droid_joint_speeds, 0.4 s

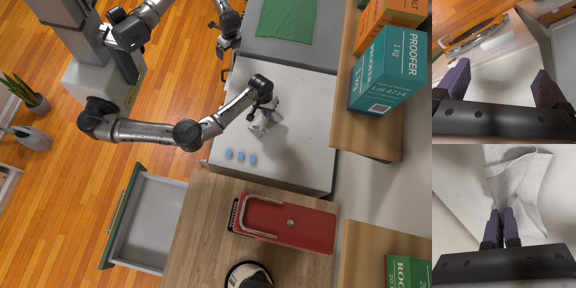R joints 96 1 -88 56 75 -87 -23, 683 24 978, 34 -7 -94, -92 20 -35, 6. L joints 119 60 -113 118 104 -86 19, 445 298 972, 0 0 -100, 57 82 0, 94. Torso joints 368. Base. Camera 598 -535 2036, -8 32 -94, 97 24 0

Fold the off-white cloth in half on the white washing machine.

[-0.03, 0.04, -0.01, 0.12, -0.02, 0.00, 0.08, 0.93, 0.00, 0.00, 0.00, 0.00, 0.00, 0.00, 0.00, 0.00, 0.000, 0.000, 0.000, 0.000]
